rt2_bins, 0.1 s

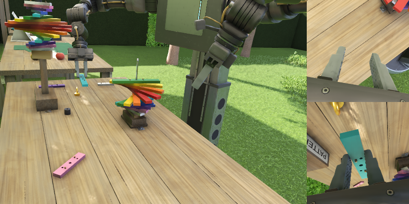R 454 -293 115, 18 46 -87, -94 34 -1, 23. L 403 323 245, 19 -37 -91, -89 -46 0, 42. Base. Camera 952 721 427, -64 -68 -36, -74 66 9

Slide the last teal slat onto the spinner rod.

0 113 135 142 128 128 136 255 128 128 128 128 128 128 157 128 128 128
